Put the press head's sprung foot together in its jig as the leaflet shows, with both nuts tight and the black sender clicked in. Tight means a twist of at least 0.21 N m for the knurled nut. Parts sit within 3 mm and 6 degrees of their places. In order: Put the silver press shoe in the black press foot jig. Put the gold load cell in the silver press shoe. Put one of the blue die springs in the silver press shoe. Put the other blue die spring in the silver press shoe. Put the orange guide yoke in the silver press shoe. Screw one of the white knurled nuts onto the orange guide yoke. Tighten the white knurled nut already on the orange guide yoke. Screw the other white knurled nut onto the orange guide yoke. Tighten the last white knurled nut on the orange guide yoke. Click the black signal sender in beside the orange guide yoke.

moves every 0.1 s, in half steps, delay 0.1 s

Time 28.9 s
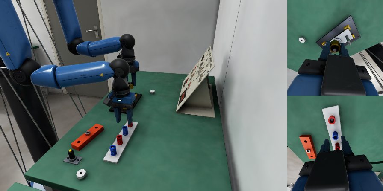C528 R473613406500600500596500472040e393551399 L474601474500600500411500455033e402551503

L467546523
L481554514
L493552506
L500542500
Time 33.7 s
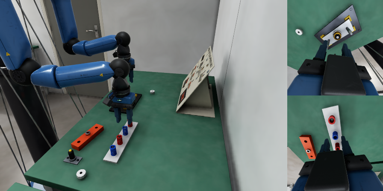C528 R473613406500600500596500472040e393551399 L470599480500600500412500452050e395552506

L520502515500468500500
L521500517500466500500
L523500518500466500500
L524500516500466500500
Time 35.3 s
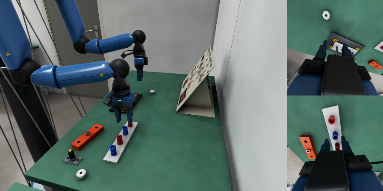C528 R473613406500600500596500472040e393551399 L489600495499600500498500400050e410550504

L520502515500466500500
L522502516501466498500
L522504516501466498500
L521506517500466500500
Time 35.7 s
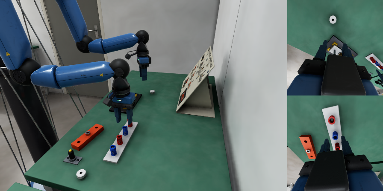C528 R473613406500600500596500472040e393551399 L493601498500600500521500402050e414550504

L521510517500466500500
L524516516500468500500
R500502500 L528520516500468500500
R498508499 L527522513500466500500
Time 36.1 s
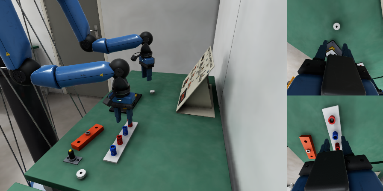C528 R473613406500600500596500472040e393551399 L499604502499600500549500413050e419548505

R498518499 L525522513501466498500
R500528500 L519524512501466498500
R503536499 L518522510500466500500
R501540498 L516526509500474500500
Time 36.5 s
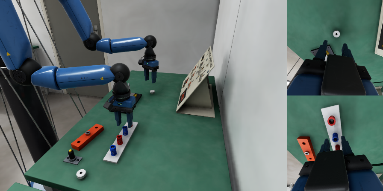C528 R473618406500600500596500472040e393551399 L504609505500600500570500429050e424547506

R498538499 L516530509501482498500
R500528500 L508534506500490500500
R500518500 L504532502
L500520500
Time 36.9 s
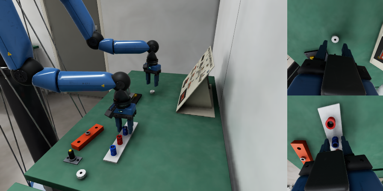C528 R473625406500600500596500472040e395551399 L507616507499600500578501438050e428545506

hold
hold
hold
R500500500500500500460
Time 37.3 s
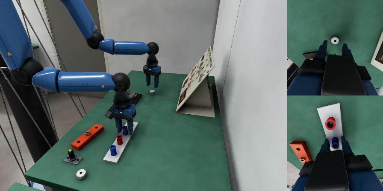C528 R473626406500600500596500472040e395551399 L507618507500600500578500437050e428545506

hold
hold
hold
hold
hold
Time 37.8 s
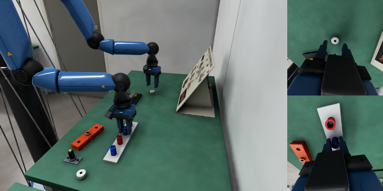C528 R473626406500600500596500472027e395551399 L507618507500600500578500437050e428545506

hold
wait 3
L500506500
L500514500
L501522498501500498500
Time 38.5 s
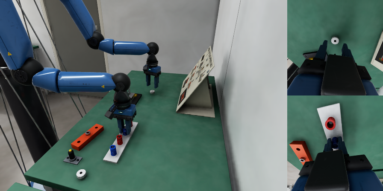C528 R473626406500600500596500472022e395551399 L507618507500600500578500437050e428545506

L500528500
L500532500
L502532501
L500526500
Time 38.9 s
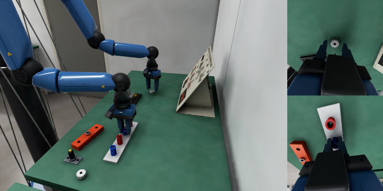C528 R473626406500600500596500472022e395551399 L507624507500600500578500437050e430544506

L499516502
L497508501
L500502500
hold
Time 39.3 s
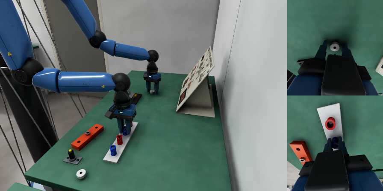C528 R473626406500600500596500472022e395551399 L507629507500600500578500437050e431544506

hold
L500500500500500500460
L498500499500500500460
L498498499500500500460
L500498500500500500460
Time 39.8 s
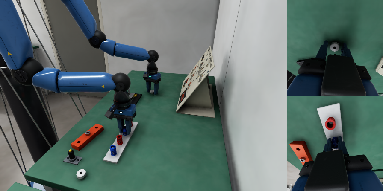C528 R473626406500600500596500472022e395551399 L507629507500600500578500437039e431544506

L500500500500500500468
hold
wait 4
R500484500 L500484500
R500466500 L502466501
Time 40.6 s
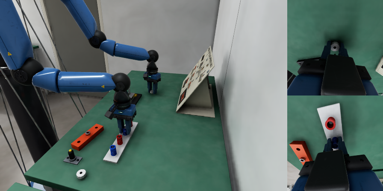C528 R473626406500600500596500472022e395551399 L507629507500600500578500437029e431544506

R499448502 L501452509500496500500
R501436503 L498448516500490500500
R500430506 L497460518500480500500
R496432514499500502500 L497474518499470502500
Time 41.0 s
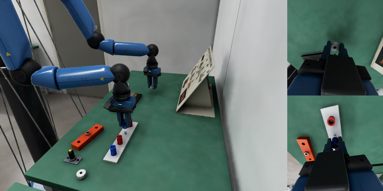C528 R473617406500600500596500472022e393551399 L507621508501600500579500439029e428545507

R498450532 L499480519500466500500
R500468552 L500482522500466500500
R497480564 L498482525500466500500
R499486569 L496480526500466500500
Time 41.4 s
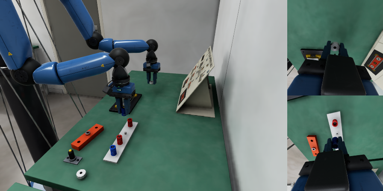C528 R473604411500600500596500471022e394551400 L506615512501600500591500459029e427546508

R500488572 L495480528500466500500
R500488574 L496480526500466500500
R499490571 L496482526500466500500
R499488569 L496484526500466500500
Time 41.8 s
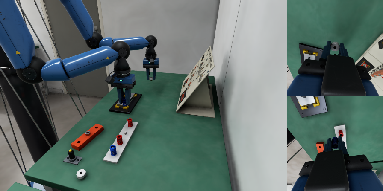C528 R472601429500600499596500471022e398551402 L506610519501600500599499487029e426546510

R499486569 L496482526500466500500
R499484569 L497480527500466500500
R499486569 L497484523499466502500
R499488571 L498486521500466500500
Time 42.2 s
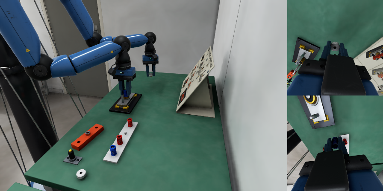C528 R472598445500600499596500471022e403550407 L505606525501600500599499514029e426546511

R499488571 L497488518502466501500
R499488571 L496490516502466501500
R499488571 L498490514500466500500
R499490569 L497490512500466500500
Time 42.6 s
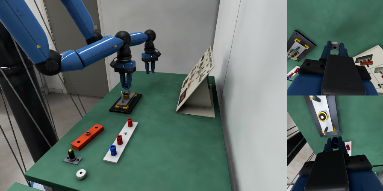C528 R472596460500600499596500471022e408548414 L504604529500600500592500540029e426546512

R499488569 L497490507500466500500
R498486568 L496492505500466500500
R499490569 L494494504500466500500
R501498565 L494494504500468500500
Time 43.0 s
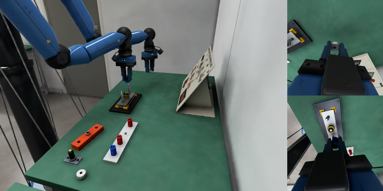C528 R472593476500600500596500472022e413544423 L504602531500600500578500563029e426546513

R500510556 L497494503500470500500
R501520544 L497496501500474500500
R501526524 L497498501500480500500
R501524509 L498498499500486500500
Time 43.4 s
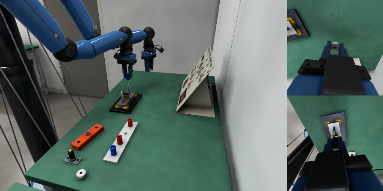C528 R472595489499600499596500471022e417540431 L503601532500600500561500579029e425546513

R499514502 L498498499500492500500
L498498499
L498498499
hold
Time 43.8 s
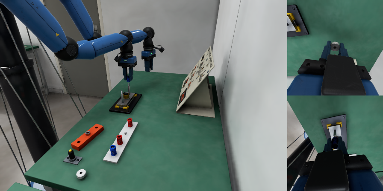C528 R472599490500600500596500472022e418540432 L502601532500600500555500583029e425546513

hold
R499504497
R497508497
R498512499
R497516501
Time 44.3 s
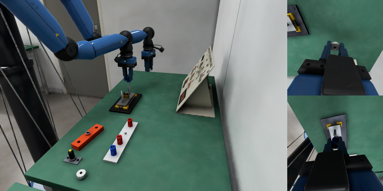C528 R472600490500600500596500472022e417540431 L502600532500600500555500583029e424546513

R497520501
R498522499
R500522500
R500526500
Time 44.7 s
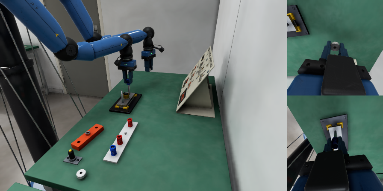C528 R471603490499600500596500472022e417540431 L502600532500600500555500583029e425546513

R498528499
R496530498
R496532498
R497532501
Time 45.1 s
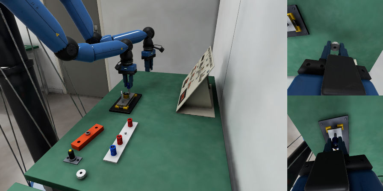C528 R471610490500600500596500472022e418540432 L502601532500600500555500583029e425546513

R496528500
R496522500
R496518498
R496512498
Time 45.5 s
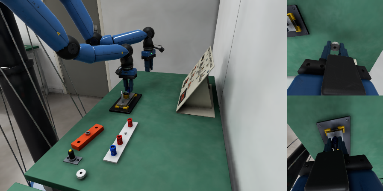C528 R471617490500600500596500471022e419539433 L502600532500600500556500583029e425546513

R497508497
hold
R496502498
hold
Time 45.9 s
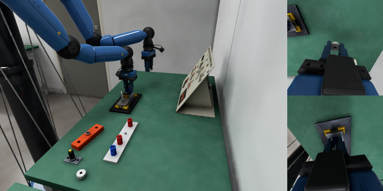C528 R471619490500600500596500472022e419538433 L502601532500600500555500583029e425546513

hold
R496502498500500500518
hold
hold
R498498499
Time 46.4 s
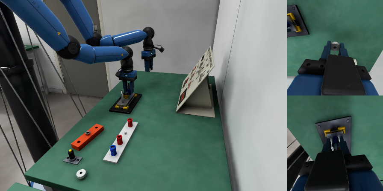C528 R471619490500600500596500472037e419538433 L502600532500600500555500583029e425546513

hold
hold
R500496500
R501478498
R501458498
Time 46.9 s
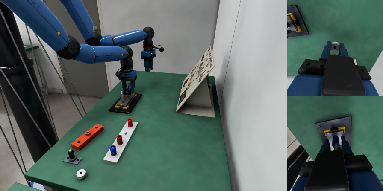C528 R471619490500600500596500472040e419538433 L502600532500600500555500583029e424546513

R501434498
R502416496
R498418478
R494436456
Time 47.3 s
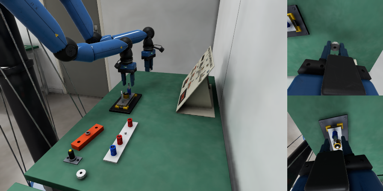C528 R471605489500600500596500471040e417540431 L502600532500600500555500583029e425546513

R493466434
R492496416
R494506406
R494506404
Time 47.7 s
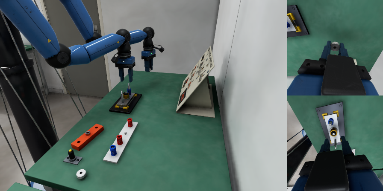C528 R470596478500600501596500472040e412545421 L502601532500600500555500583029e425546513

R492504404
R493504402
R495504403
R496502405
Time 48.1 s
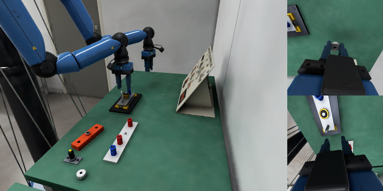C528 R469597454500600501596500472040e403549409 L502600532500600500555500583029e425546513

R495504409
R492506410
R490508409
R493510408
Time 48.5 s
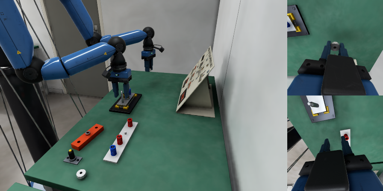C528 R468598433500600501596500472040e395551402 L502600532500600500555500583029e425546513

R494508406
R494506406
R494504406
R495504407
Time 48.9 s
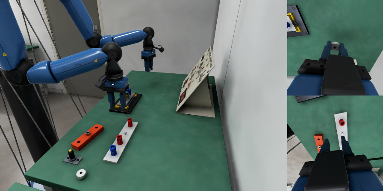C528 R466600412500600501596500472040e388552399 L502600532500600500555500583029e425546513

R497506408
R497510408
R496522410
R496534416
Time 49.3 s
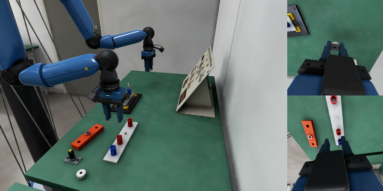C528 R465601392500600501596500472040e386552398 L502600532500600500555500583029e424546513

R496542436
R497548455
R497544477
R497536492
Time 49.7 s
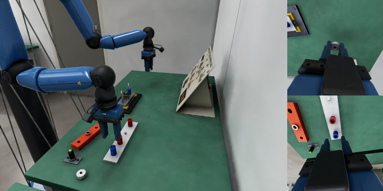C528 R464611377500600501596500472040e387552398 L502600532500600500555500583029e424546513

R498520499
R500506500
hold
hold
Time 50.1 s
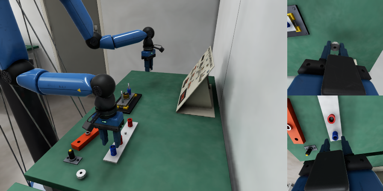C528 R464616376500600500596500472040e387552398 L502600532500600500555500583029e425546513

R501506503
R503512503
R503520503
R501528503
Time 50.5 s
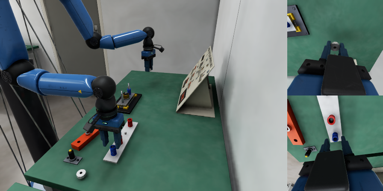C528 R464618377500600500596500472040e387552398 L502600532500600500555500583029e425546513

R499530502
R499526502
R501520503
R502514501
